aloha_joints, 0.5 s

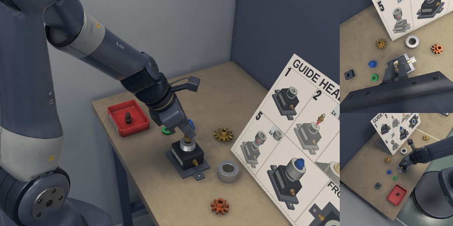R joints 25 19 119 -48 23 -103, 382 -224 109, 26 -45 -86, -87 -48 -1, 13. Torso joints 479. Camera -298 -351 736, 75 19 -64, 24 -97 -1
[0.440, 0.325, 2.075, -0.831, 0.409, -1.797, 0.11, 0.479]

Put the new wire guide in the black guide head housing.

[0.441, 0.373, 2.091, -0.950, 0.370, -1.669, 0.03, 0.479]
